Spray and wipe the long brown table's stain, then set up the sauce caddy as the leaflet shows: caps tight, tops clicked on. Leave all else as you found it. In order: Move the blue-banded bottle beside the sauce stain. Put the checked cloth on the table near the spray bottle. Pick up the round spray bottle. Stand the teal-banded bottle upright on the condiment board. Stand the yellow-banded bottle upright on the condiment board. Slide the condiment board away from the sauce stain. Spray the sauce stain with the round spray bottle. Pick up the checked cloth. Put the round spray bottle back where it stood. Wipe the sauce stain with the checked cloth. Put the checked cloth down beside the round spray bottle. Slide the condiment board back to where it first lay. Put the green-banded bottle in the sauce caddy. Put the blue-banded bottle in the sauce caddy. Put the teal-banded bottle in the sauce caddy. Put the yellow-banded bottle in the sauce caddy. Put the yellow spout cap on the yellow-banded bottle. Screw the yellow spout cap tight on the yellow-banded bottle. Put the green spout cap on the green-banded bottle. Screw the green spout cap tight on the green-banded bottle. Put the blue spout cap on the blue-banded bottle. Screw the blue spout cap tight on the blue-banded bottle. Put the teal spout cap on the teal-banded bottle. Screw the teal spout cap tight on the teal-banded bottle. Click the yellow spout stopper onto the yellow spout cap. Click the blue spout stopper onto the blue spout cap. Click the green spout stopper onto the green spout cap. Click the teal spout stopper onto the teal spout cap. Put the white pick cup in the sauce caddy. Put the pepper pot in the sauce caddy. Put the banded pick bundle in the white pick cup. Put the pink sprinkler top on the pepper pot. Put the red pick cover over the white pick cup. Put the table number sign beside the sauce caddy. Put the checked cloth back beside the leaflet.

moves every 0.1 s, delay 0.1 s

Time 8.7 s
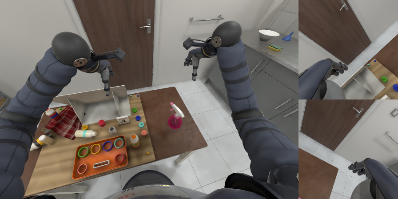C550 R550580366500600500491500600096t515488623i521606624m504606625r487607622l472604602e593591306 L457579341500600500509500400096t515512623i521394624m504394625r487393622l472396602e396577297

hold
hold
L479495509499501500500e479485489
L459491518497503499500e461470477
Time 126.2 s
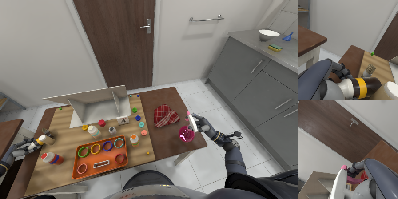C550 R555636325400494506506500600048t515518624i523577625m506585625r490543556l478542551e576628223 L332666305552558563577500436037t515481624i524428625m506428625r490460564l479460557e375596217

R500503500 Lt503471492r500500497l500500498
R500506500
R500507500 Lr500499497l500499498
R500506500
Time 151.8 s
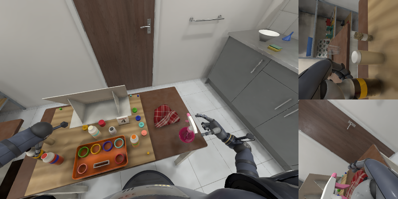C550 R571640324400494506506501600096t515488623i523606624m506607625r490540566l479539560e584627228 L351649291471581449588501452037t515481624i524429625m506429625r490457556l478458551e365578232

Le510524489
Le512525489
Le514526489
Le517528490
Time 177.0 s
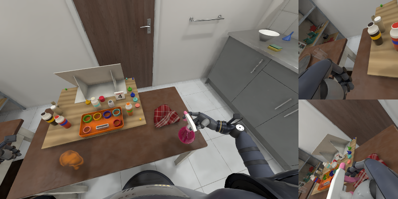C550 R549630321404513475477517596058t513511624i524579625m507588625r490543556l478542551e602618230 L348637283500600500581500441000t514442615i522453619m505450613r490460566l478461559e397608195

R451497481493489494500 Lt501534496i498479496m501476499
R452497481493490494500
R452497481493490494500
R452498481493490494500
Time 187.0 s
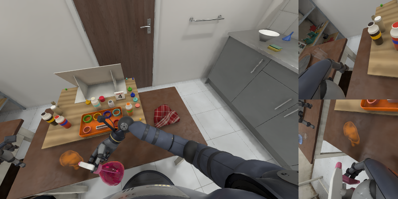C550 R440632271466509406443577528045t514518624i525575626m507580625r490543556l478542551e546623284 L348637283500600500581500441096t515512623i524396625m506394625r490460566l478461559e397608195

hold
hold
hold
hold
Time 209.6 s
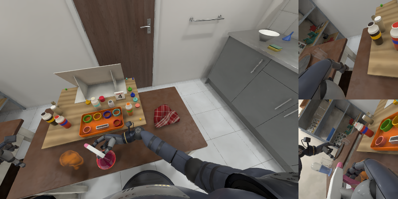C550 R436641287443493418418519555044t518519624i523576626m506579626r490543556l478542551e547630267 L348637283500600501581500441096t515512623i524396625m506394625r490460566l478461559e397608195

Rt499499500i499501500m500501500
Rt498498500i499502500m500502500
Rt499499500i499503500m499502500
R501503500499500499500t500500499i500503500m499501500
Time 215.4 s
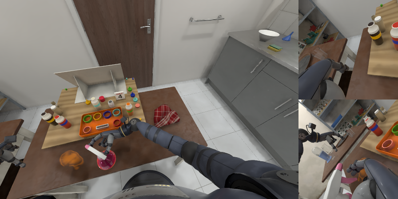C550 R436642288460510409410512541080t515500624i523594625m506594626r490540566l479539559e546624283 L348637283500600500581500441096t515512623i524396625m506394625r490460566l478461559e397607194

Rt500506500i501493500m500495500
Rt500506500i501493500m500501500
Rt500505500i500494500
Rt500501500i500494500
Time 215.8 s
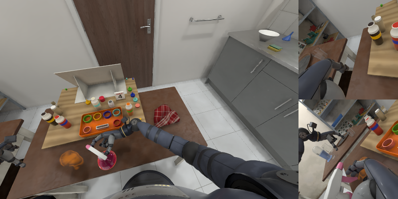C550 R437642288460510409409512541067t515506624i524585625m506591625r490540566l479539559e547624283 L348637283500600500581500441096t515512623i524396625m506394625r490460566l478461559e397607194

Rt500499500i500494500
Rt500502500i500500501m500499500
Rt500508500i499500500m500497500r500500499l500500499
Rt500513500i499497500m500494500r500500497l501500497
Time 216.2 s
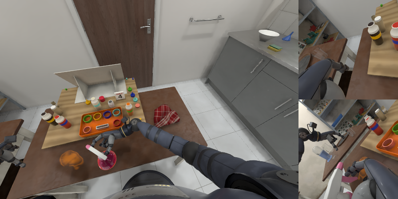C550 R437642288460510409409512541065t515506624i524580625m506593625r490540566l479539559e547624283 L348637283500600500581500441096t515512623i524396625m506394625r490460566l478461559e397607194

Ri499495500
Ri500493500m500494500r500500497l501501497
Rr500500497l501500497
Rt500510499l500500498
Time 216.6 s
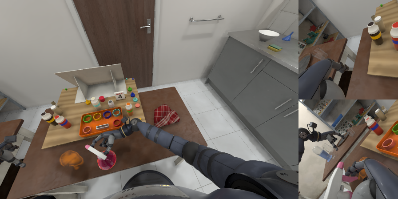C550 R437642288460510409409512541061t515510624i524581626m506591625r490540563l479539556e546624283 L348637283500600501581500441096t515512623i524396625m506394625r490460566l478461559e396607194

Rm500496500r500500497l500500498
hold
Rr500501497l500501498
hold
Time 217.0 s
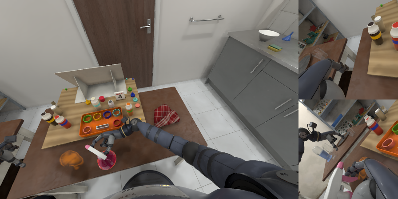C550 R437642288460510409409512541061t516510624i524580626m506590625r490540559l479540554e546624283 L348637283500600501581500441096t515512623i524396625m506394625r490460566l478461559e396607194

hold
Rr500501498l500501499
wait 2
R500490499r500501499l500501499
R501482498499500498500
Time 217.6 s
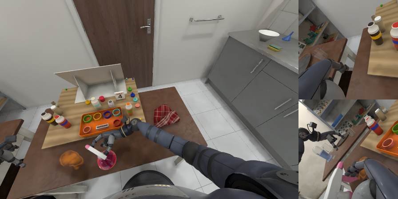C550 R437642288460510409409512541061t516510624i524580626m506590625r490542556l478541551e547624283 L348637283500600501581500441096t515512623i524396625m506394625r490460566l478461559e396607194

R504482493497499493500t503511500i499493499m500494500
R507488489495499487500
R509493486493499484500
R509496486493498484500t504511499
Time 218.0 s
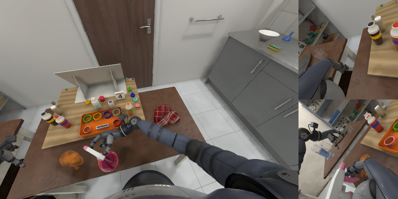C550 R439635285462510408411523539058t513511624i524580625m506588625r490543556l478542551e551623286 L348637283500600500581500441096t515512623i524396625m506394625r490460566l478461559e397607194

R508498486493498484500
R508498487493498484500e508491515
R509498486493498484500e507490515
R509499487494499484500
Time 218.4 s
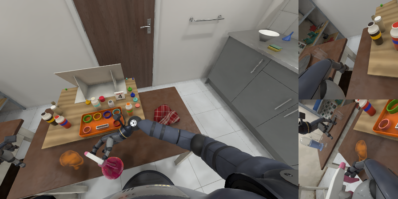C550 R443634279467509406418547534057t514512624i524580625m506588625r490543556l478542551e556620291 L348637283500600500581500441096t515512623i524396625m506394625r490460566l478461559e397607194

R508498486494499484500t505509499i499492499
R509498486493498484500
R509498486493498484500
R508499488494498485500
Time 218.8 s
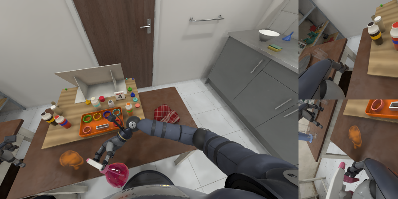C550 R447634273470508405431568527056t514512624i524580625m506588626r490543556l478542551e557616296 L348637283500600500581500441096t515512623i524396625m506394625r490460566l478461559e396607194

R505499492496499490500
hold
Rt505510500
hold
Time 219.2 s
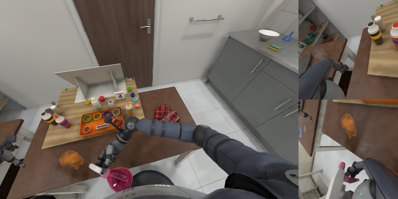C550 R449633270473506404442578522056t514513624i524580625m506588626r490543556l478542551e557614298 L348637283500600500581500441096t515512623i524396625m506394625r490460566l478461559e396607194

hold
hold
hold
R500500500500500499500
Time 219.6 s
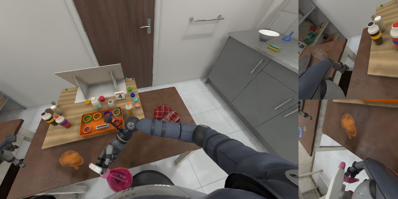C550 R449633270473506404442578522056t515513624i524580625m506587625r490543556l478542551e557614298 L348637283500600500581500441096t515512623i524396625m506394625r490460566l478461559e397607194

hold
Rt506509499
hold
hold
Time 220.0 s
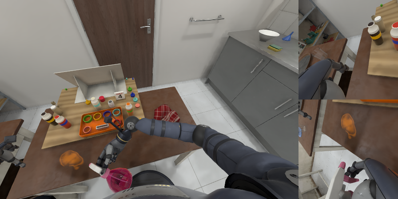C550 R449633270473507404442579522056t515513624i524580625m506587626r490543556l478542551e557614298 L348637283500600500581500441096t515512623i524396625m506394625r490460566l478461559e397607194

hold
hold
hold
hold
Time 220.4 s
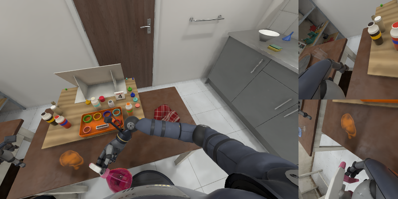C550 R449633270473507404442578522056t516513624i524580625m506587625r490543556l478542551e557614298 L348637283500600500581500441096t515512623i524396625m506394625r490460566l478461559e396607194

hold
hold
hold
hold
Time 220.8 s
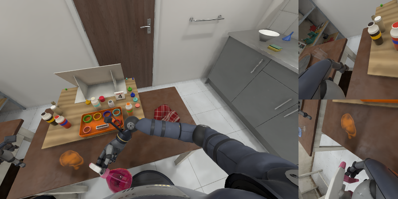C550 R449633270473507404442578522056t516513624i524580625m506587626r490543556l478542551e557614298 L348637283500600500581500441096t515512623i524396625m506394625r490460566l478461559e397607194

hold
hold
hold
Rt503509499
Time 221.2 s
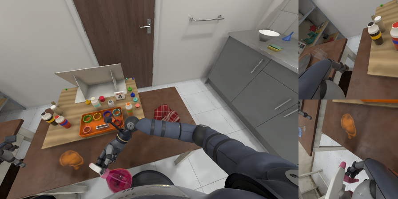C550 R449633270473507404442578522056t516513624i524580625m506587626r490543556l478542551e557614298 L348637283500600500581500441096t515512623i524396625m506394625r490460566l478461559e397607194

hold
hold
hold
hold
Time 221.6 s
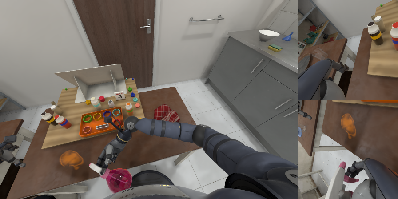C550 R449633270473507404442578522056t516513624i524580625m506587626r490543556l478542551e557614298 L348637283500600500581500441096t515512623i524396625m506394625r490460566l478461559e397607194

hold
hold
hold
hold
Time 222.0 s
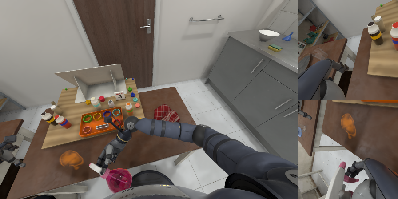C550 R449633270473507404442578522056t515513624i524580625m506587626r490543556l478542551e557614298 L348637283500600500581500441096t515512623i524396625m506394625r490460566l478461559e397607194

hold
hold
hold
hold
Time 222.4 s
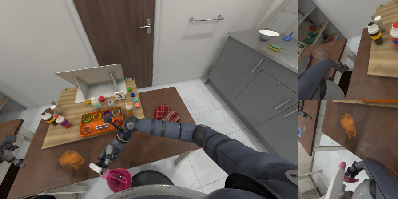C550 R449633270473507404442578522056t515513624i524580625m506587626r490543556l478542551e557614298 L348637283500600500581500441096t515512623i524396625m506394625r490460566l478461559e397607194

hold
hold
hold
hold
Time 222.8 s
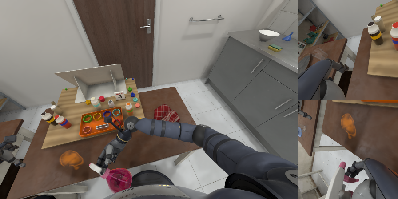C550 R449633270473507404442578522056t515513624i524580625m506587626r490543556l478542551e557614298 L348637283500600500581500441096t515512623i524396625m506394625r490460566l478461559e397607194

Rt504512499i499491499m499495499
Rt504521497i498486498m499490498r499500501l501499501
Rt505528495i498483497m500487497
Ri498482497m500489498
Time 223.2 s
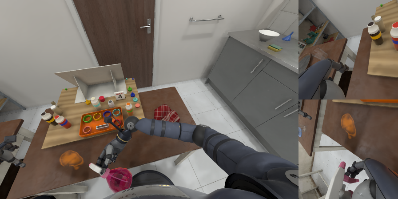C550 R449633270473507404442578522053t516514624i524580625m505586625r490543556l478542551e557614298 L348637283500600500581500441096t515512623i524396625m506394625r490460566l478461559e397607194

Rt505526494i498478496m500488498r500501499
Rl500501499
Rt506526494
hold
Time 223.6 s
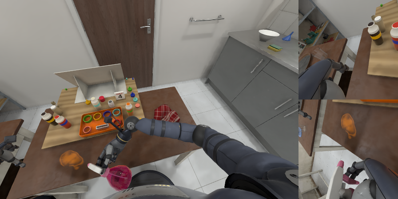C550 R449633270473507404442579522047t515518624i524578625m506581624r490543556l478542551e557614298 L348637283500600500581500441096t515512623i524396625m506394625r490460566l478461559e397607194

hold
hold
hold
hold
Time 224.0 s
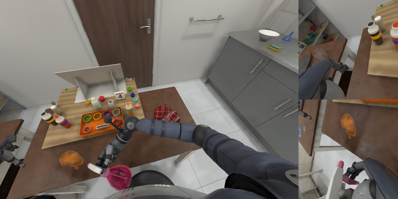C550 R449633270473507404442579522047t515517624i524578625m506581624r490543556l478542551e557614298 L348637283500600500581500441096t515512623i524396625m506394625r490460566l478461559e397607194

hold
hold
hold
hold
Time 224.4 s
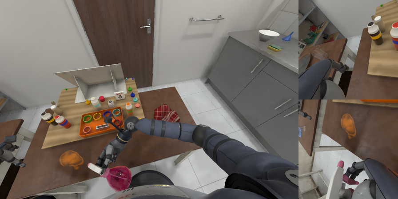C550 R449633270473507404442579522047t515517624i524578625m506581624r490543556l478542551e557614298 L348637283500600500581500441096t515512623i524396625m506394625r490460566l478461559e397607194

hold
hold
hold
hold
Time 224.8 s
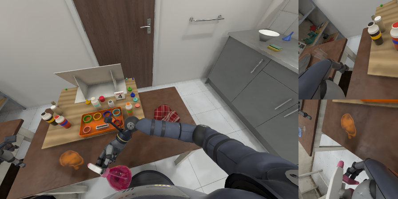C550 R449633270473507404442579522047t515517624i524578625m506581624r490543556l478542551e557614298 L348637283500600500581500441096t515512623i524396625m506394625r490460566l478461559e397607194

hold
hold
hold
hold
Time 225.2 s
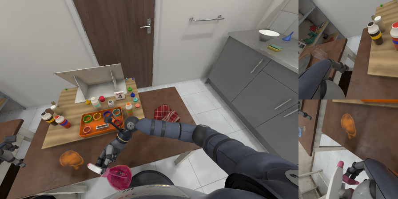C550 R449633270473507404442579522047t515517624i524578625m506581624r490543556l478542551e557614298 L348637283500600500581500441096t515512623i524396625m506394625r490460566l478461559e397607194

hold
Rt507528493m500491498
hold
hold
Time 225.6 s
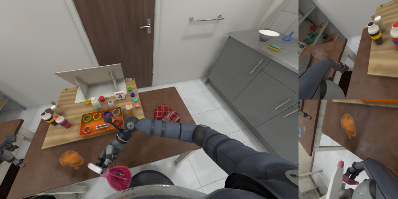C550 R449633270473507404442579522047t515517624i524578625m506581624r490543556l478542551e557614298 L348637283500600500581500441096t515512623i524396625m506394625r490460566l478461559e397607194

hold
hold
hold
hold
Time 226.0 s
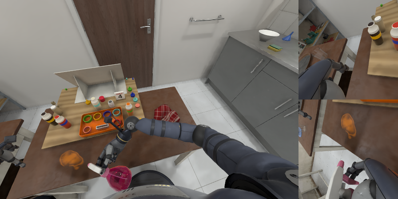C550 R449633270473507404442579522047t516517624i524578625m506581624r490543556l478542551e557614298 L348637283500600500581500441096t515512623i524396625m506394625r490460566l478461559e397607194

hold
hold
hold
hold
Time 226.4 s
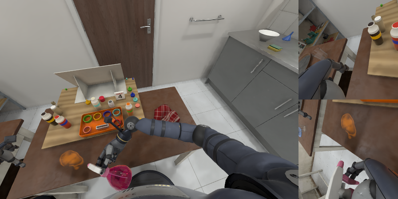C550 R449633270473507404442579522047t516517624i524578625m506581624r490543556l478542551e557614298 L348637283500600500581500441096t515512623i524396625m506394625r490460566l478461559e397607194

hold
hold
hold
hold
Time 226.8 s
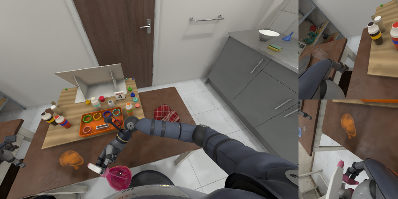C550 R449633270473507404442579522047t516517624i524578625m506581624r490543556l478542551e557614298 L348637283500600500581500441096t515512623i524396625m506394625r490460566l478461559e397607194

hold
hold
hold
hold
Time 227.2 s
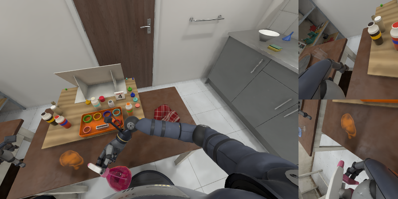C550 R449633270473507404442579522047t516517624i524578625m506581624r490543556l478542551e557614298 L348637283500600500581500441096t515512623i524396625m506394625r490460566l478461559e397607194

Rt505527493m500491499
hold
hold
hold
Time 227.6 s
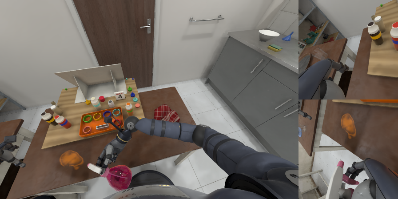C550 R449633270473507404442579522047t515518624i524578625m506581625r490543556l478542551e557614298 L348637283500600500581500441096t515512623i524396625m506394625r490460566l478461559e397607194

hold
hold
hold
hold
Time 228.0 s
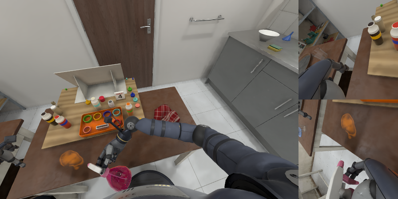C550 R449633270473507404442579522047t515518624i524578625m506581625r490543556l478542551e557614298 L348637283500600500581500441096t515512623i524396625m506394625r490460566l478461559e397607194

hold
hold
hold
hold
